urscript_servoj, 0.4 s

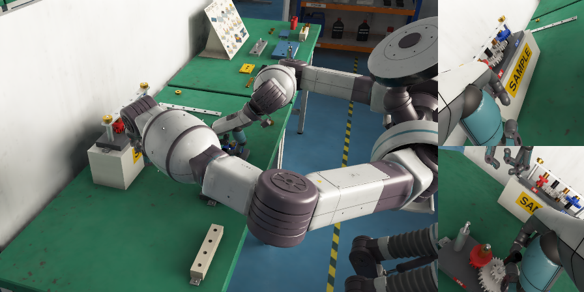R joints 120 23 -75 121 50 -95 77, 660 120 94, 9 4 -100, 97 24 9, 6, tips 24 37 133, 27 72 135, 9 56 78. L joints -29 124 70 88 116 -52 -20, 848 298 154, 5 -4 -100, -70 71 -7, 16, tips 24 -33 133, 26 -84 135, 9 -54 93. Torso joints 280. Base. Camera 265 1194 877, 30 -78 -55, -93 -36 0
servoj([2.0982, 0.4023, -1.3121, 2.1062, 0.8641, -1.6546, 1.3369]) # right
rq_move(241) # right
set_thumb([0.024, 0.037, 0.133]) # right
set_index([0.027, 0.072, 0.135]) # right
set_middle([0.009, 0.056, 0.078]) # right
servoj([-0.5026, 2.1566, 1.2148, 1.5404, 2.0293, -0.9106, -0.3555]) # left
rq_move(221) # left
set_thumb([0.024, -0.033, 0.133]) # left
set_index([0.026, -0.084, 0.135]) # left
set_middle([0.009, -0.054, 0.093]) # left
set_torso([0.280])
set_base([0.000, 0.000, 0.0000])

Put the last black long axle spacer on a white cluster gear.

servoj([2.0596, 0.4076, -1.3377, 2.1140, 0.8146, -1.6373, 1.3444]) # right
rq_move(255) # right
set_thumb([0.026, 0.043, 0.131]) # right
set_index([0.028, 0.066, 0.133]) # right
set_middle([0.009, -0.054, 0.092]) # left
set_base([0.000, 0.000, 0.0002])
